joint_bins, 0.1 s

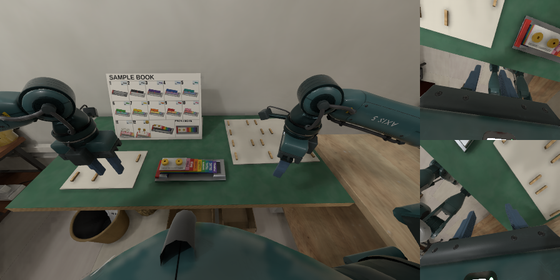R joints 77 68 -67 133 -86 101 11, 327 -253 1027, 0 0 -100, 80 -60 0, 66. L joints 102 59 -95 122 -82 91 -122, 377 225 1032, 0 -1 -100, -8 -100 1, 40. Torso joints 423. Base. Camera 111 -13 1356, 72 -11 -68, -16 -99 0

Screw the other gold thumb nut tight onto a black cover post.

128 128 128 128 128 128 128 153 128 131 128 129 128 129 126 94 128 128 128 128
